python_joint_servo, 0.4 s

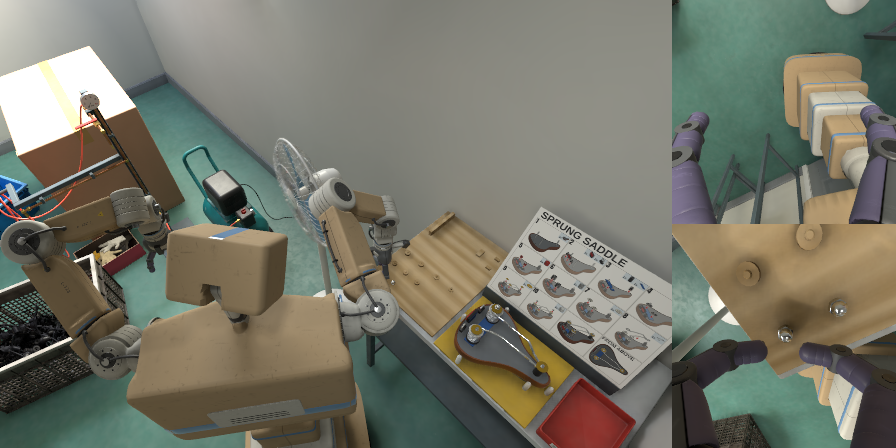R joints 111 -15 134 109 48 7 0, 358 -369 34, 0 0 -100, -100 -2 0, 24, tips 0 -21 130, 0 20 130. L joints 134 34 -104 117 -84 36 -100, 331 239 264, 0 0 -100, 0 -100 0, 126, tips 0 75 146, 0 -74 147. Torso joints 496. Base. Camera -374 -193 1203, 63 -3 -77, -13 -99 -7
right.servo_j([1.943, -0.267, 2.337, 1.909, 0.840, 0.118, -0.002])
right.gripper.move(0.024)
right.move_thumb(0.000, -0.021, 0.130)
right.move_index(0.000, 0.020, 0.130)
left.servo_j([2.342, 0.592, -1.822, 2.040, -1.461, 0.627, -1.739])
left.gripper.move(0.126)
left.move_thumb(0.000, 0.075, 0.146)
left.move_index(0.000, -0.074, 0.147)
torso.move(0.496)
base.move(0.000, 0.000, 0.000)

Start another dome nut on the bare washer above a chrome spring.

right.servo_j([1.869, -0.252, 2.356, 1.866, 0.819, 0.072, 0.006])
